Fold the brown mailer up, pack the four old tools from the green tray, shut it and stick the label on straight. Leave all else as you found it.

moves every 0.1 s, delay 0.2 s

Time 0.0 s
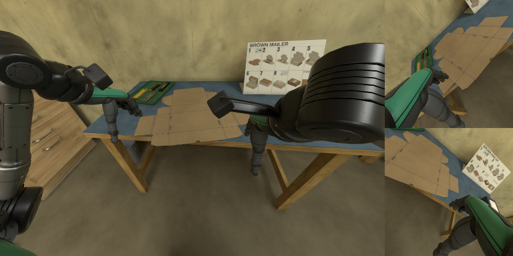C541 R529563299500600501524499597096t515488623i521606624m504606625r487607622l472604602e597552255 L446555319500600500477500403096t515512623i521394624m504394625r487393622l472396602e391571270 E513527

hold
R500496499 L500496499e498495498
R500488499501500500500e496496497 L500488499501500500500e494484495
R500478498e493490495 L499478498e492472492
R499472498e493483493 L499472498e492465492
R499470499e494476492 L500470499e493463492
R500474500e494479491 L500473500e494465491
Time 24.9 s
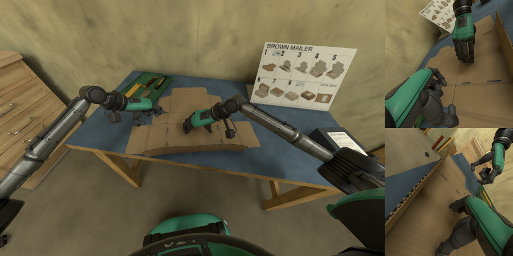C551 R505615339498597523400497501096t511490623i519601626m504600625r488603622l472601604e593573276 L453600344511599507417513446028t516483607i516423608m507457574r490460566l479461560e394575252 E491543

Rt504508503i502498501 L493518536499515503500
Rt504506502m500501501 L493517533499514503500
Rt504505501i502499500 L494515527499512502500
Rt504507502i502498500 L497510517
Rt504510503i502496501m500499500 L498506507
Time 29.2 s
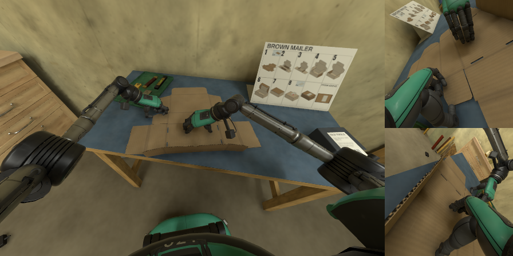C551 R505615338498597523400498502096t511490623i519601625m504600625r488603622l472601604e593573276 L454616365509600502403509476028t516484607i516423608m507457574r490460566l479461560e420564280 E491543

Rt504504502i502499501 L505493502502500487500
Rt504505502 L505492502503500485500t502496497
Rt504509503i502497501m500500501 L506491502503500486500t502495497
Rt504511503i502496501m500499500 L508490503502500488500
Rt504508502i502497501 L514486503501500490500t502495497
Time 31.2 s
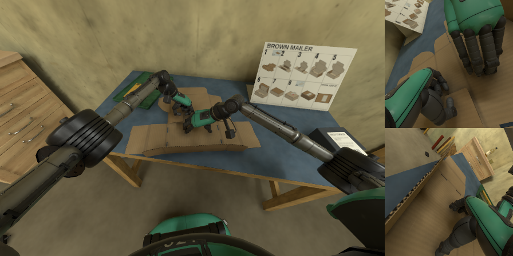C551 R505615338498597523400497501096t511490623i519602625m504601625r488603622l472601604e592573276 L486615366487599496404487477008t518470605i518436608m507457572r490460566l479462558e444554287 E491543

Ri502499501
hold
Rt504506502i502498501
Rt504510503i502496501m500499501 L496501503500500497500t499504502i499497500
Rt504512504 L489489503501500492500
Rt504514504i502494502m500498501 L481480503502500488500i500499500e456511495
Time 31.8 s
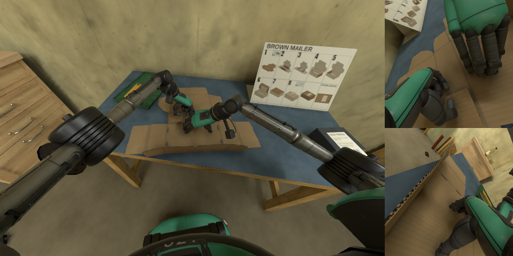C551 R505615339498597523400497502096t511489623i519602625m504601625r488603622l472601604e593573276 L486615366486599497404486476010t518472606i518436608m506457574r490460566l479461560e445554288 E491543

Rt504510503i502495502m500499501 L475478502502500490500e457507494
Rt504507503i502496502 L472485500501500494500t501495499i501505500e467504494
Rt504506502i502497501m500500501 L471490500500501497500t501494499i500504500
Rt504505502i502498501 L471496499499503499500i500505500
Rt504504502i502498501 L474500499499505499500t500497499i500505500
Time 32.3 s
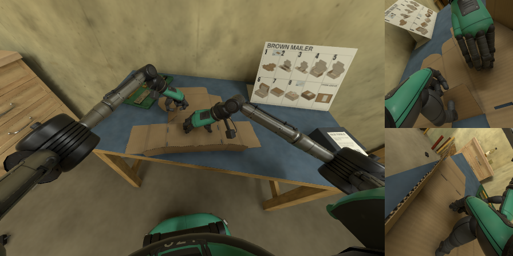C551 R505615338498597523400497501096t511490623i519602625m504601625r488603622l472601604e593573276 L478607366499600500403499476013t517475608i518435608m506457574r490460566l479461560e428557285 E491543

L479503499499506500500i500501500
Rt504504502 L487506500t500498500i500500499
Ri502499500 Lt500497500
Rt504503501 L498508500t500496500
Rt504506502i502498501
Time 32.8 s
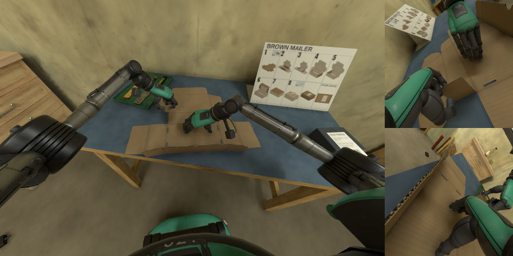C551 R505616339498597523400497501096t511490623i519602625m504601625r488603622l472601604e593573276 L467604365500600501402500483006t518468606i517436609m507457572r490460566l479461560e423557284 E491543

Rt504509503i502496502m500499501 Li500501500
Lt500499500
Lt500499500
Rt504513504i502495502m500498501 Lt500499500i500501499
Rt504511503i502496501m500499501 Lt500499500
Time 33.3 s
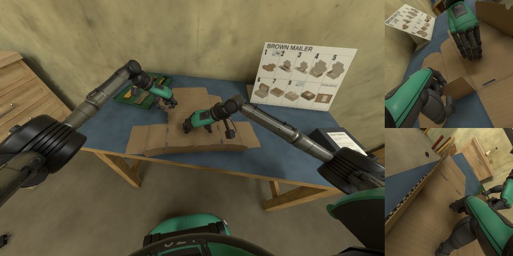C551 R505615339498597523400497501096t511489623i519602625m504601625r488603622l472601604e593573276 L466604365500600500402500482003t518464606i517435608m507457572r490460566l479461560e423557284 E491543

Rt504509503i502497501m500500501 Lt500500498i501505497r500500499l500500499
Rt504506503i502497501 Lt501493495i502512495m500500499r500500497l500500498
Rt504505502i502497501 Lt502486490i504518490m500500497l501500497
Rt504504502i502498501m500500501 Lt502484490i504519489m500500497r500500497
Lt502489494i503515492m500500497r500500497l501499497
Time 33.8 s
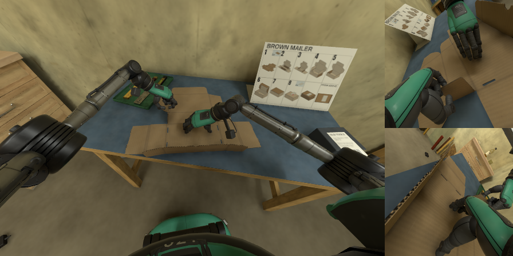C551 R505615339498597523400497501096t510490623i519603625m504601625r488603622l472601604e593573276 L466604365500600500402500482000t518462604i518437607m507457571r490460565l478461559e423557284 E491543

Rt504506502 Lt502488494m500500497r500500497
Ri502498501 L500505501m500500497r500500497l500500498
Rt504505502 L500503501t502486492i503517490m500499497r500499497l500500498
Rt504506502 Ll500499498
Rt504511503i502496501m500499501 Lt502485491i503518489r500499497l500499498
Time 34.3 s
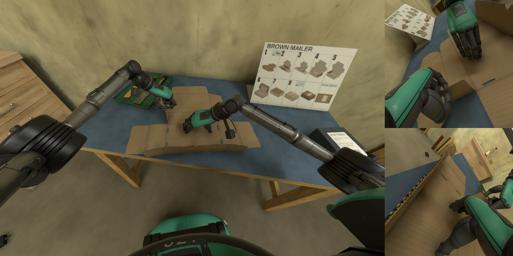C551 R505615338498597523400497502096t511490623i519602625m504601625r488603622l472601604e593573276 L466604365500600500402500483000t518457603i519442606m507457566r490460561l479460555e423557284 E491543

Rt504512504i502495502 L500504501499500500500t502484490i503519488m500499499r500499498l500499498
Rt504514504i502494502m500498501
Rt504511503i502495502m500498501
Rt504508503i502496501m500499501 Lt503484489r500499499l500499499
Rt504506503i502497501m500500501
